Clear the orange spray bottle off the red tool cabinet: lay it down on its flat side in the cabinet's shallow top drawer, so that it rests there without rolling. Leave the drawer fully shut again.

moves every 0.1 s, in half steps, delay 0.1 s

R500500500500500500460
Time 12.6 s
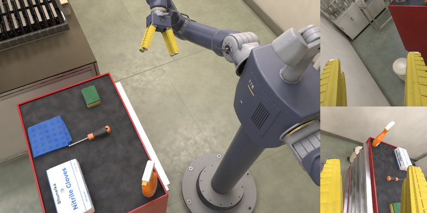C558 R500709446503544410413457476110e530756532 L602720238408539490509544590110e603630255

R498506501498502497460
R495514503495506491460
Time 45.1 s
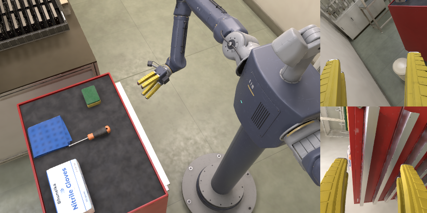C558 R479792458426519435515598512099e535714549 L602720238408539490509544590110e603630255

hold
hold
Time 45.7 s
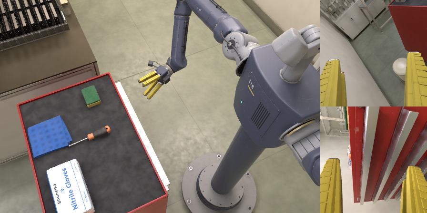C558 R480792458426519435514598512110e535714549 L602720238408539490509544590110e603630255

hold
hold
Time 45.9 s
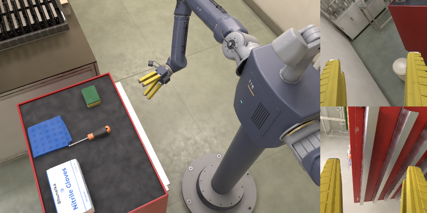C558 R480792458426519435514598512110e535714549 L602720238408539490509544590110e603630255

hold
hold
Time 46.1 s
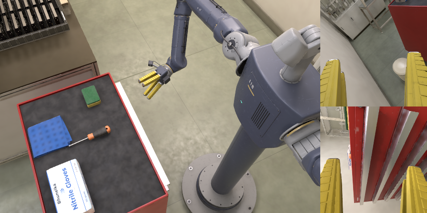C558 R480792458426519435514598512110e535714549 L602720238408539490509544590110e603630255

done
